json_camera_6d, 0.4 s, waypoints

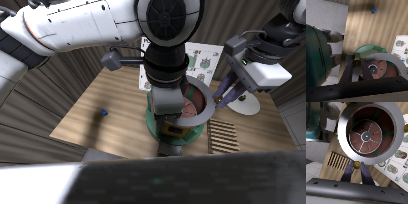R 231 -6 356, 0 56 83, -2 -83 56, 28. L 19 46 321, 0 56 83, -10 -82 56, 28. Base. Head -3 56. Camera 526, 0 -56 -83
{"right": {"position": [0.231, -0.006, 0.356], "rotation": [-1.000, 0.019, -0.012, -0.022, -0.828, 0.560], "gripper": 0.028}, "left": {"position": [0.019, 0.046, 0.321], "rotation": [-0.995, 0.081, -0.059, -0.100, -0.824, 0.557], "gripper": 0.028}, "base": [0.000, 0.000, 0.000], "head": [-0.052, 0.977]}

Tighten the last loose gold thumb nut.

{"right": {"position": [0.233, -0.005, 0.357], "rotation": [-1.000, 0.009, 0.000, -0.007, -0.828, 0.561], "gripper": 0.043}, "left": {"position": [0.020, 0.045, 0.322], "rotation": [-0.996, 0.075, -0.055, -0.093, -0.825, 0.558], "gripper": 0.043}, "base": [0.000, 0.000, 0.000], "head": [-0.050, 0.976]}
